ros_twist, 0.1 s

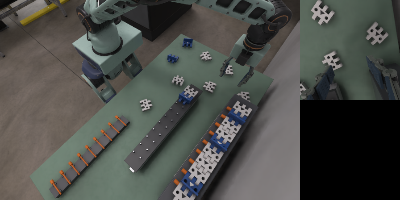R 563 231 134, 0 0 -100, 100 1 0, 72. Base. Camera 599 -272 708, -36 30 -88, 74 66 -8

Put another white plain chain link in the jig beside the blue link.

twist: {linear: {x: -0.012, y: 0.031, z: 0.049}, angular: {x: 0.00, y: 0.00, z: -0.09}}
gripper: {position: 0.076}
cmd_vel: {linear: {x: 0.000, y: 0.000}, angular: {z: 0.00}}
